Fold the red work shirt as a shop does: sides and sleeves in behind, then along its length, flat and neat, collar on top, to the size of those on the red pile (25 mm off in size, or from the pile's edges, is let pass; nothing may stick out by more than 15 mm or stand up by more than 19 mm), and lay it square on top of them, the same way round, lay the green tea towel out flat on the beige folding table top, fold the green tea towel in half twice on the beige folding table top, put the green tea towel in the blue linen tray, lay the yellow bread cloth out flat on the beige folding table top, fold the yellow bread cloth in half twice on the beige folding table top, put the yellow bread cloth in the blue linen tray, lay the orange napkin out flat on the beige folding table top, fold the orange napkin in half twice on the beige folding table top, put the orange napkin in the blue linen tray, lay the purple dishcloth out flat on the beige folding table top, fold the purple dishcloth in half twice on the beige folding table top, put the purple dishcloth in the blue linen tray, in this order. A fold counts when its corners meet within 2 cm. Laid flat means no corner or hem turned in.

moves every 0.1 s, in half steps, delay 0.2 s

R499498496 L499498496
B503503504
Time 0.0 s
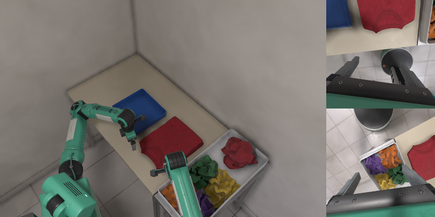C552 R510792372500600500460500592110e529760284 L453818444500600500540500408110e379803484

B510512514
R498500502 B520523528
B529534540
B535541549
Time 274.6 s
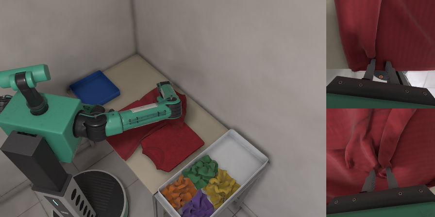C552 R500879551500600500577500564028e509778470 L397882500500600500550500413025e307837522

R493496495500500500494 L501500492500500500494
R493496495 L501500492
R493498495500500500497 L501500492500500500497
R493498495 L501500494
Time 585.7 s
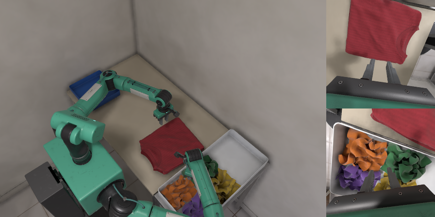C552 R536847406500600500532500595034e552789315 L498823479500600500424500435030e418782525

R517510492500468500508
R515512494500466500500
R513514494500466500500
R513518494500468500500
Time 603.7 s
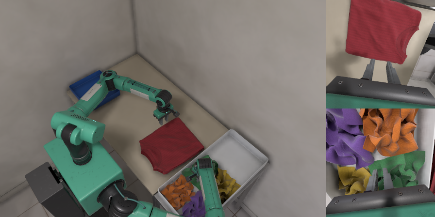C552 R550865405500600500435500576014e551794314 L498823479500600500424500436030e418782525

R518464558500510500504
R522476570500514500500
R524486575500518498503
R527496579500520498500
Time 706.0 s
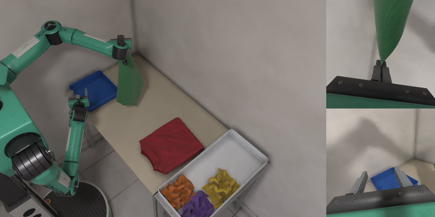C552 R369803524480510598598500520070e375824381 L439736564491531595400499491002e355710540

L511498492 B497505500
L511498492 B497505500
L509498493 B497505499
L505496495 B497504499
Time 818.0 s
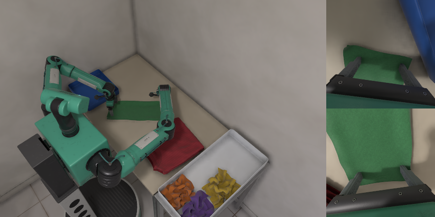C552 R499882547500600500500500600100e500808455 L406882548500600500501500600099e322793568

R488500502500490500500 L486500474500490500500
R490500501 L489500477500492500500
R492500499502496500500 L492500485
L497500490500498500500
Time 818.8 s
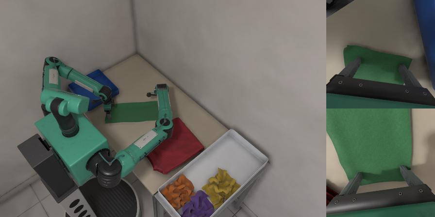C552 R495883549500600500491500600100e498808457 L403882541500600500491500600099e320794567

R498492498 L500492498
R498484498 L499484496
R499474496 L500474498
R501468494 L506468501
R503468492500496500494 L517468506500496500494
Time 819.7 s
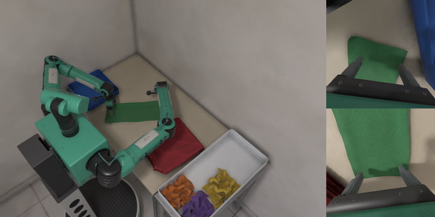C552 R495875547500600500484500599087e501805455 L407875543501600500484500599087e321792567

R505488477500462500500 L574486538500462500500e570496513
R503488475498462500494 L576486540500462500493
R503488475498462500500 L574486540500464500500
R505488477500464502493 L574488538500464500494
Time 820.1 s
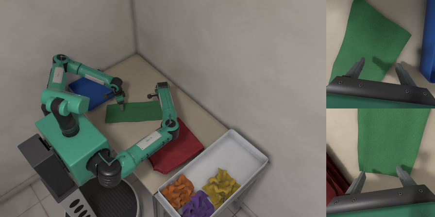C552 R496873543500600500458500591074e506803451 L422872552500600499458500591074e333791570

R503488477500464502500 L574488538502464500500
R503486475500464500494 L576488538502464500493
R503488475500464500500 L576486536502464500500
R505488477500464500493 L574486536502464500494e574496496
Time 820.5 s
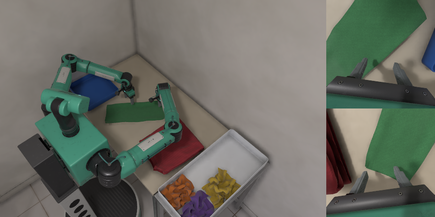C552 R497870539499600500435500576061e510801448 L438870561499600499436500577061e347792571

R505488479500464500500 L574486538502462500500
R505488479500464500495 L574486536500462498494
R505490479500464500500 L573486528500464498500
R502494482500466500496 L571492519500466500496
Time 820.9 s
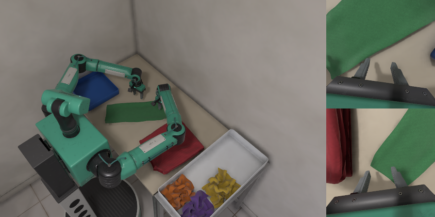C552 R498868534500600500416500554049e514800443 L456867570500600499416500554049e365791570

R502498486502470500500 L569498501498468500500
R503502490504476499496 L565504487498472500496
R501506494506478499500 L564508479496474501500
R499508496506478499496 L563508475496472501497
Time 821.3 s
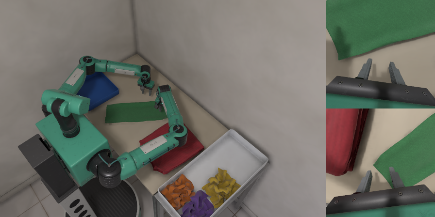C552 R499868532500600501407500536041e516799441 L469867572500600497406501535041e376793567

R499508494506478499500 L561510474496472501500
R499508494506476499496 L563510473496472501496
R499506494506476499500 L563510473496474501500
R499506496506478499497 L561508476496474501497
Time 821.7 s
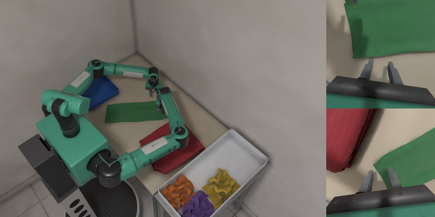C552 R499870531500600505402499520033e518800438 L482869567499600494401500515034e389795562

R499506496506480499500 L554508479496476499500
R499506496504482499500 L546506482496480499500
R499502496502488500500 L530504486498486500500
R498500498502494500500 L519500491498490500500
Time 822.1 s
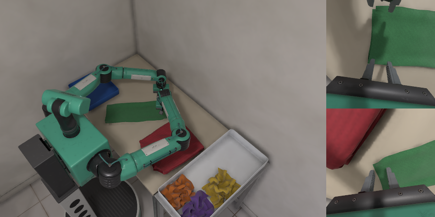C552 R499872531499600509400499503030e519802435 L496872562501599490400500496031e404799554

hold
hold
L498498498
hold
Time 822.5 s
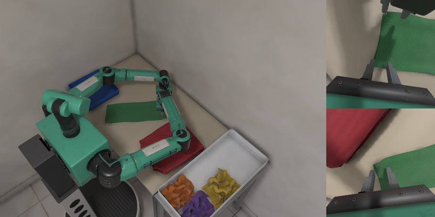C552 R499872530499600510400499500030e519802435 L499872561501599489400500491031e407800552

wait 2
R498502500500498500500 L498504498
R498508502 L496508501
R499516504500498500500 L496516501
R499524508500498500500 L494522503502502500500
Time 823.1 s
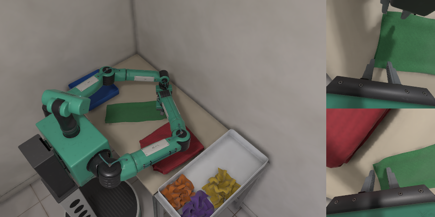C552 R499873531499600510400499499030e519802435 L499873561501599489400500491031e407800552

R497528510500496500500 L494526501
R497526508 L494524503500502500500
R497518506502498500500 L496520501
R499512504502498498500 L496512501
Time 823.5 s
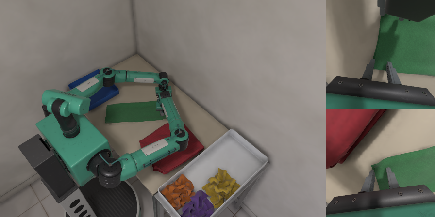C552 R499878533499600509400499497030e517806438 L498879562501599489400500492031e407803551

R500506500
L498498498500500500497
L498498498
hold
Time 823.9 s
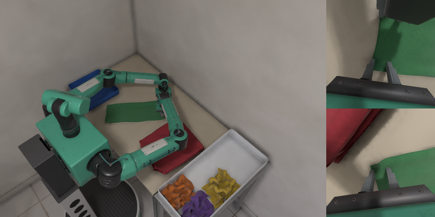C552 R499880534499599510400500496030e516806438 L498880563501599489400500493031e408804551

hold
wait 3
L495498497502500498505
hold
L498496498500500500500
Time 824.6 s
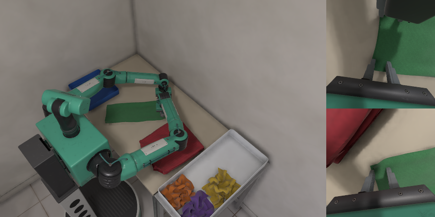C552 R499880534499599510400500496030e516806438 L497881563501599489400500493032e407804551

L500496498500500500497
hold
L498498498500500500500
hold
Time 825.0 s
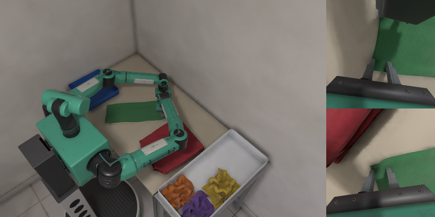C552 R499880534499599510400500496030e516806438 L497880563501599489400501493030e407804551

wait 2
L498500498
R498502498 L498502498
R498504498 L497504496
R498506498 L497504496
R500504500 L498504498
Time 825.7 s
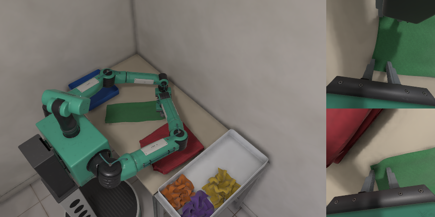C552 R499881534499599510400500496030e516807438 L497881563501599489400500493030e407805551

R500504500 L498506498
R500504500500500500497
R498506498500500500496 L498504498
R498506500
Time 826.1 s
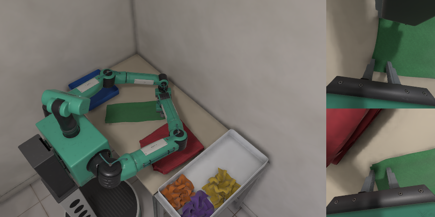C552 R499882534499599510400500496030e516807439 L497882562501599489400501493030e407805551

R500506498500500500503 L498504498
hold
L498504500
R498504498500500500497 L498506500500500500496
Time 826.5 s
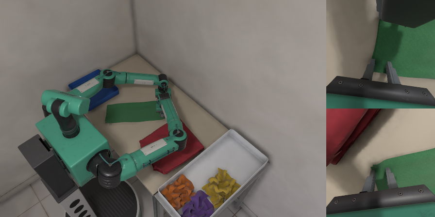C552 R499882534499599510400500496029e516808439 L497882562501599489400501493030e407805551

L496506499
R496506499500500500495 L494504499500500502494
R494504499 L492504499
R494504497500500500495 L494504499500500500496
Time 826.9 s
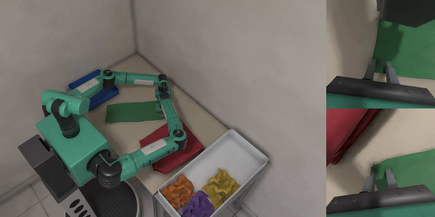C552 R499882534499599510400500496023e516808439 L497882562502599489400501493023e407805551

R494504497 L492506499
R494504497500500500496 L492506499500500500496
R494506497 L492504499
R494504499500500500496 L492504499500500502495
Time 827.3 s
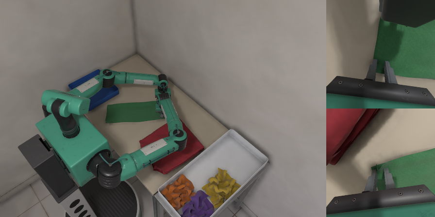C552 R498882534499599510400500496019e516808439 L497882562502599489400501493019e406805551

R492504497 L492506499
R494506497500500500497 L492506499500500500497
R494506497 L492506499
R494504497498500502497 L492506499500500502497
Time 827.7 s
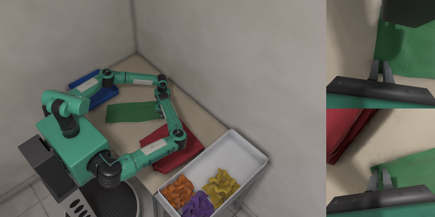C552 R497882534500599510400500496011e516808439 L496882562501599489400501493011e406805552

R494504497 L492504499
R494506499500500500500 L492506499
L492506499
R494504497 L492506499
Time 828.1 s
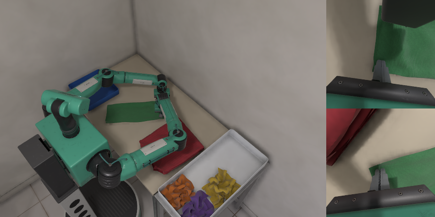C552 R496882534499600510400499496002e515808439 L495882562501599490400501493000e405805552

hold
hold
R498504498 L496504499
hold
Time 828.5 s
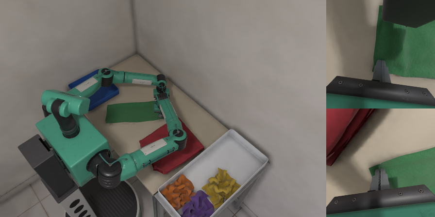C552 R496882534499599510400500496002e515808439 L494882562501599490400500493000e404805553

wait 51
R500504498500500500506 L498504498500500500507
R502504498
R504502499500500500508 L498502500500500500504
R506502499 L500500500
R508500499500500502507 L500498500500500502505
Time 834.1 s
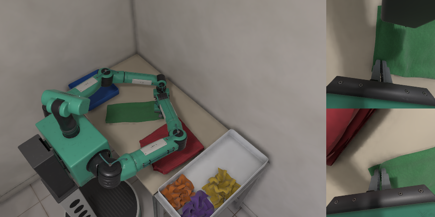C552 R496882534499599510400500496013e515808439 L494882562501599490400501493005e404805553

R508500499 L500498498
R508498497500502500507 L502496498500500500505
R508496497 L504492497
R510492499500500500504 L504490499500498500509
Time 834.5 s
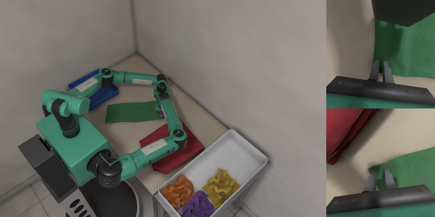C552 R498882534499599510400499496028e516808439 L495882562501599489400500493015e404805553

R510486499 L506486499
R510482499500500500504 L508482499500500500508
R510480499 L510480499
R510480499500500500503 L510482499500500500506
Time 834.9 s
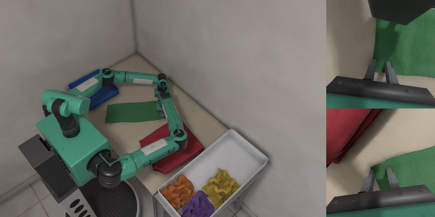C552 R500881534498599510400499496036e516807438 L496880562501599489400500492032e405804552

R508482499 L510486499
R506486499 L508488499
R504490499 L504490499
R504494499
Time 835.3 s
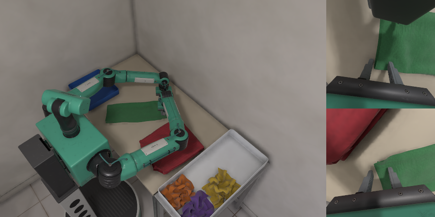C552 R502877534498600510400499496039e517805438 L499877562501599489400500492038e408802550

L500496498
R500496500502500500504 L500496498502500500505
hold
R498498498
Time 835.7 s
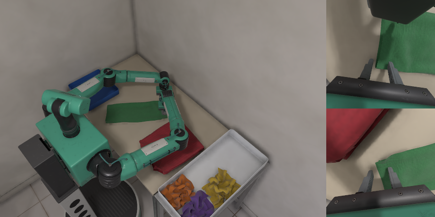C552 R503876534498599510400499496039e517804438 L499876563501599489400500492038e409802550

R498498498500500498497 L498498498500500500497
hold
R498498498500500500500
L497498496
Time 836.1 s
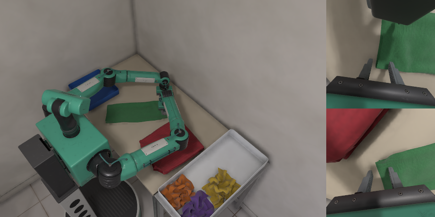C552 R502876535499599510400500496040e517804438 L499876563501599490400500492040e409802550

hold
hold
R498502498 L496502499
R498506498498500502500 L496506499500500502500
R497512496496500503500 L496510501503500504500
